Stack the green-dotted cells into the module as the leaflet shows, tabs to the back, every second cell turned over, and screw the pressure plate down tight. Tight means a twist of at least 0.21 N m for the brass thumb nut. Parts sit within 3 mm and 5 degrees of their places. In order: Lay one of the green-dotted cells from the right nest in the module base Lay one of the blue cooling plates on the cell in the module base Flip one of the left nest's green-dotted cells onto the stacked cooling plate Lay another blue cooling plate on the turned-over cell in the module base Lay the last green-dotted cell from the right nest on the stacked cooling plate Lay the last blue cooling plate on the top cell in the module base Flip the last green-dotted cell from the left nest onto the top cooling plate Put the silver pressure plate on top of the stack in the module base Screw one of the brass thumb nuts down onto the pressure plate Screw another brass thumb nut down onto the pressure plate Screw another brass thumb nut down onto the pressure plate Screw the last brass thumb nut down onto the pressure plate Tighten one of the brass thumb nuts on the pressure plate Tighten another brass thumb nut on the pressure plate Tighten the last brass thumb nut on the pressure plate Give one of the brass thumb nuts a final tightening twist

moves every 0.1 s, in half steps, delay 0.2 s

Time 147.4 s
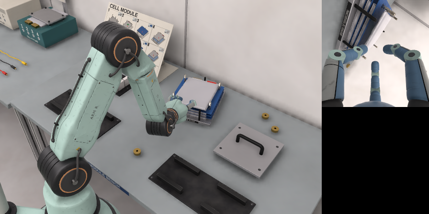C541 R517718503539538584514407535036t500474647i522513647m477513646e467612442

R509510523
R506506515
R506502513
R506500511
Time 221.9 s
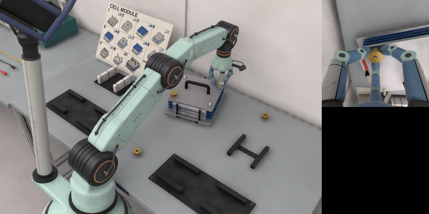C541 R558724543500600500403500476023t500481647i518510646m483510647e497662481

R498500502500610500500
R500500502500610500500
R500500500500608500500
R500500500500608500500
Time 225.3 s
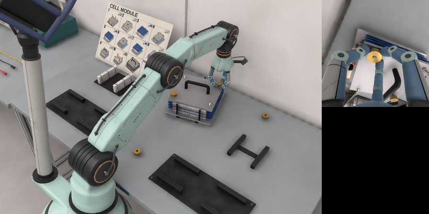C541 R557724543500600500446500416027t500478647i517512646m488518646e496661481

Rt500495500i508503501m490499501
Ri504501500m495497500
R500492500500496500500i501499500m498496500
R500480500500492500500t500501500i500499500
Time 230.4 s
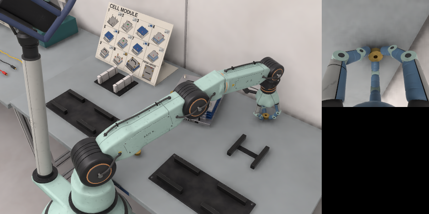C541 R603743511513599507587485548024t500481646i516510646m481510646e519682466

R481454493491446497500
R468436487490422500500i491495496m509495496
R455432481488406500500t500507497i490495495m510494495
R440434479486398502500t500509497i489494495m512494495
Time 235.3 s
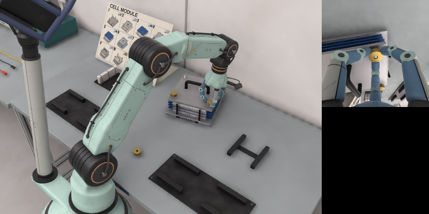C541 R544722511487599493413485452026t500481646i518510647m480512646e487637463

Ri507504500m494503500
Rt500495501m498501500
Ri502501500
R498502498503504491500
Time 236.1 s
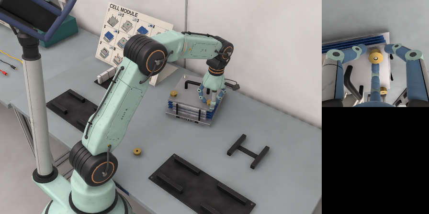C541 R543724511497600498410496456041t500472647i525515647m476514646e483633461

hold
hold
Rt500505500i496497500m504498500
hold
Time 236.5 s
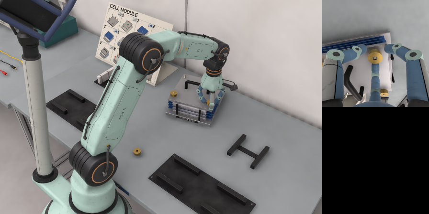C541 R543724511500600500410500457041t500472647i525515647m476514646e481631459

Rt500505500i495497500m504498500
Rt500505500i495497500m504498500
Rt500505500i495497500m504498500
Rt500505500i495497500m504498500
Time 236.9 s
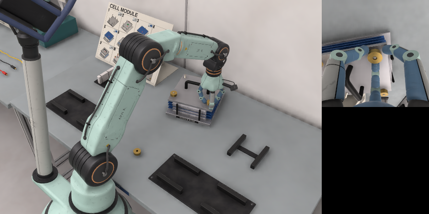C541 R543724511500600500410500457029t500478647i520511647m480512646e481631459

Rt500500499i495497499m501499500
Rt500504498i495497497m504497498
Rt500509496i491495495m509494495
Rt500511496i489494494m511493495
R500500500500526500500t500508497i491495496m508495496
R500498500500570500500t500508497m509495496
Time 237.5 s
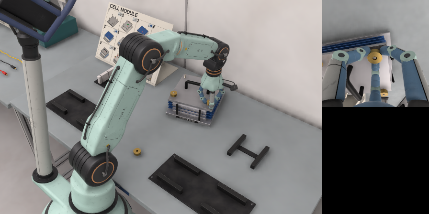C541 R543724511500600500410500457024t500480647i517509646m482511646e481631459

R500498502500600500500m509494496
R500498502500608500500i489495495
R500498502500608500500t500509496i487494494m510492495
R500498502500608500500t500510496i486494493m511491494
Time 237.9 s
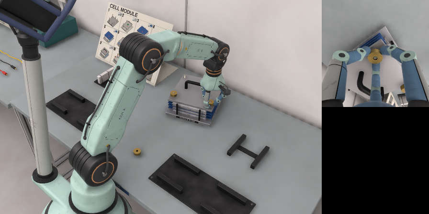C541 R543724511500600500402500522024t500481647i517509647m483512646e481631459

R500498502500610500500
R502498502500610498500
R502498502500608498500m511491494
R502498502500608500500
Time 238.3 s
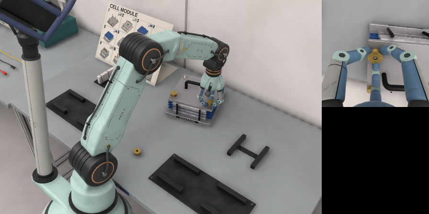C541 R543724511500600500450500587023t500481647i517509647m483511646e481631459

R502498500500608500500
R502498500500610500500
R502498500502610500500
R502498500502610500500
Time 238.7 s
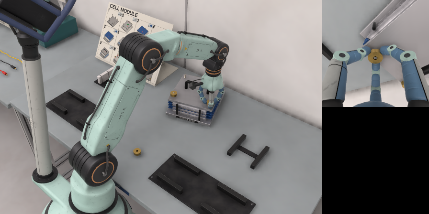C541 R543724511500600500529500596023t500481647i517509647m483511646e481631459

R502498500500610500500
R502498500500610500500
R502498498500610500500i485495493m510490494
R502498498500610500500
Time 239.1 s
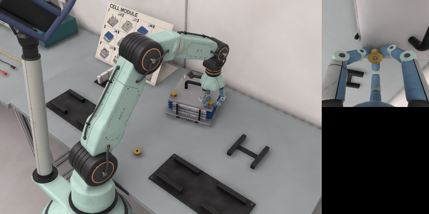C541 R543724511500600500591500542023t500481647i517509646m483511646e481631459

R502498498500610500500
R502496498500610500500
R501496496500608500500
R499498496500610500500
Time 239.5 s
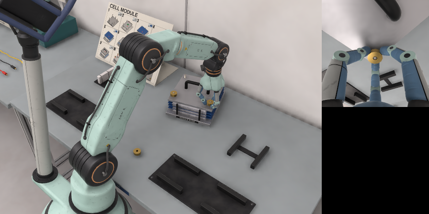C541 R544724511500600500592500461023t500481647i517509646m482510646e481631459

R500498498498610500500
R500496498498610500500
R500496498500610500500
R498498498500610500500
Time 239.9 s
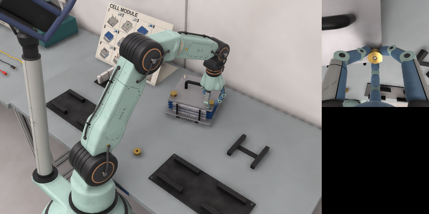C541 R544724511500600500533500406023t500481647i516509646m482510646e481631460

R498496498500608500500
R498496500500610500500
R498498500500586500500t500511495i487495494m512492494
R498496500500540500500
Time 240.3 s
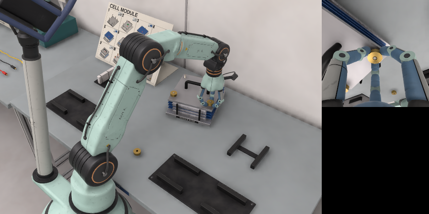C541 R544724511500600500462500408023t500481647i516509646m482510646e481631459

hold
hold
R498498500500496500500t500508496i490496495m509493495
R498498500500486500500t500503499i496499499m503498499
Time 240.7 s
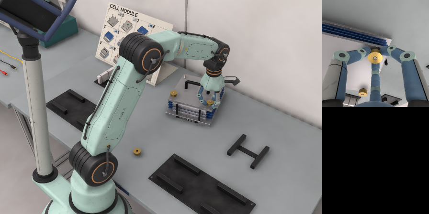C541 R544724511500600500437500422023t500481647i516509647m482511646e481631459

R498498500500448500500t500499500i501501500m499501500
R498498500500410500500t500497500i503501500m497502500
R498500500500394500500t500495500i505502500m496503500
R498500500500392500500t500492500i508504500m493504500
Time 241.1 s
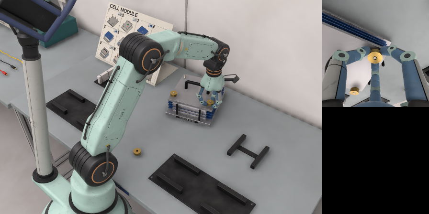C541 R544724511500600500470500404027t500478647i518511647m480511647e481631459

R500500500500390500500t500493500i506503500m496502500
R502500500500390500500t500496500
R500502500500392500500
R500500500500392500500t500501500
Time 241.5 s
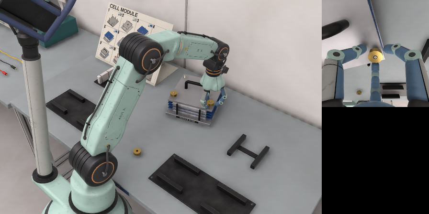C541 R543724511500600500541500409041t500471647i524514647m475514647e481631459

R500500500500392500500
R500500500500390500500
R500500500500390500500
R500500500500392500500
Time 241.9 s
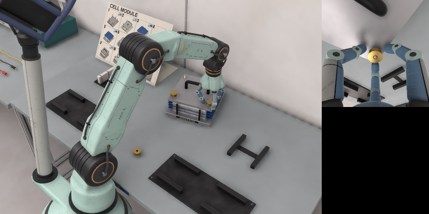C541 R543724511500600500598500479041t500472647i525514647m475514647e481631459

R500500500500390500500
R500500500500390500500
R500500500500390500500
R500500500500390500500
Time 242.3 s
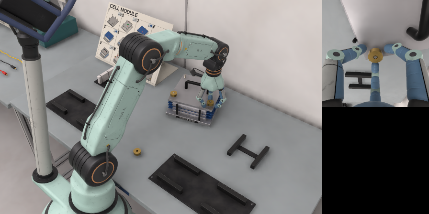C541 R544724511500600500587500550041t500472647i525514647m475514647e481631459

R500500500500390500500
R500500500500392500500
R500500500500392500500
R500500500500392500500
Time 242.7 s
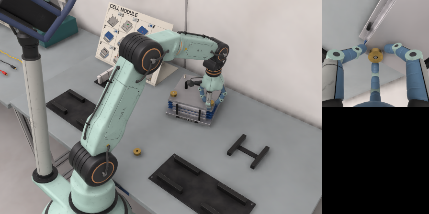C541 R543724511500600500511500599041t500472647i525514647m475514647e480630459

R500500500500392500500
R500500500500390500500
R500500500500390498500
R500500500500390498500
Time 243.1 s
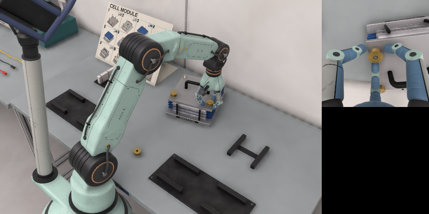C541 R543724511500600500434499576041t500472647i525514647m475514647e481631459

R500500500500392500500
R500500500500392500500
R500500500500390500500
R500500500500398500500
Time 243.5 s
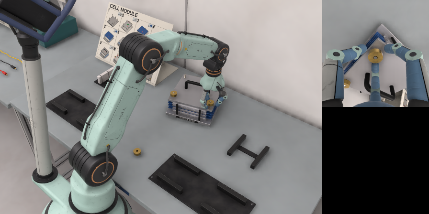C541 R543724511500600500400500503041t500472647i525514647m475514647e481631459

R500500500500438500500
R500500500500478500500
hold
hold
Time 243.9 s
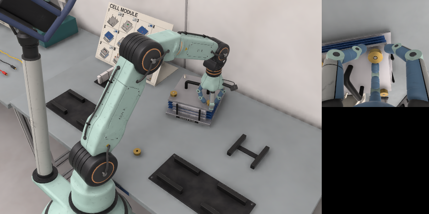C541 R543724511500600500411500455041t500472647i525514647m475514647e481631459

Rt500506500i495498500m504498500
hold
Rt500506500i495498500m504498500
Rt500506500i495497500m504498500
Rt500506500i495497500m504498500
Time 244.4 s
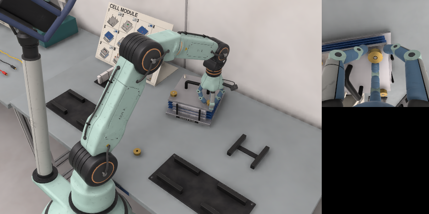C541 R543724511500600500411500455033t500477647i521512647m478512647e481631459

Rt500501499i495497500m504498500
Ri499499500m504497500
Rt500506498i496497498m504498499
Rt500511496i491495495m508496496
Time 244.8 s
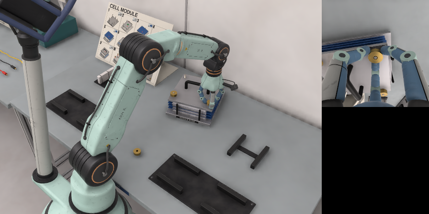C541 R543724511500600500411500455026t500479647i518510647m481511647e481631459

Rt500513495i488493493m511494494
R500500500500508500500t500510496i490495495m508495495
R498500500500546500500
R498498500500586500500m508495496
R498498500500606500500t500510496i489495495m509494496
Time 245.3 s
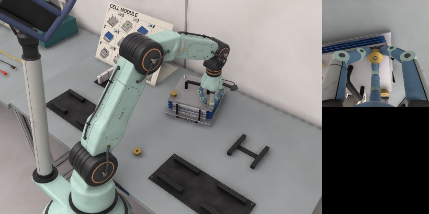C541 R543724511500600500405500469024t500481647i517509646m482511646e481631459

R500498500500610500500t500511496i488494495m510493495
R500498502500610500500t500512495i487494493m511492494
R500500502500610500500i486493493m512491494
R498498502500608500500m511491494
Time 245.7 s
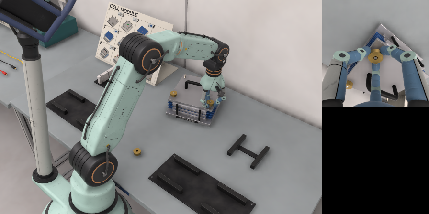C541 R543724511500600500413500549023t500481647i517509647m483511646e481631459

R500498502500610500500i485494493
R500498502500608500500
R500498502500608500500
R500498502500612500500
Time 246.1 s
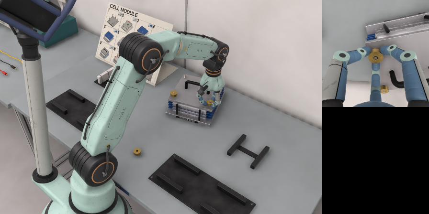C541 R543724511500600500477500597023t500481647i517509646m483511646e480631459

R502498502502612500500
R502498502502610500500
R502498502500610500500
R502498502500610500500i485495493m511490494
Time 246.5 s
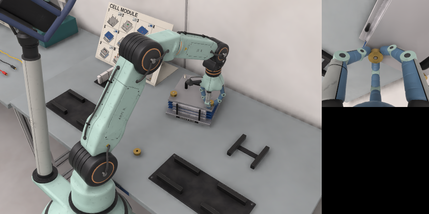C541 R543724511500600500548500588023t500481647i517509646m483511646e481631459

R502498500502610500500
R502498500502610498500
R502498500500608498500
R502498500500610500500
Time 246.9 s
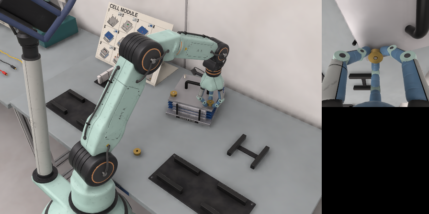C541 R543724511500600500599500513023t500481647i517509646m482510646e480631459

R502498498500610500500
R502498498500612500500
R502498498500610500500
R502498498500608500500
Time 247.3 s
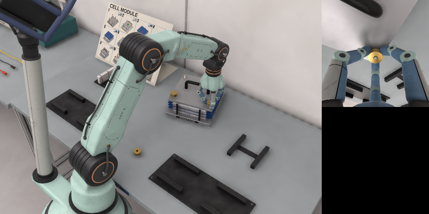C541 R543724511500600500575500434023t500481647i517510646m482510646e481631460

R500498498500608498500
R500498498500610498500
R500498498500612500500
R500498498498610500500
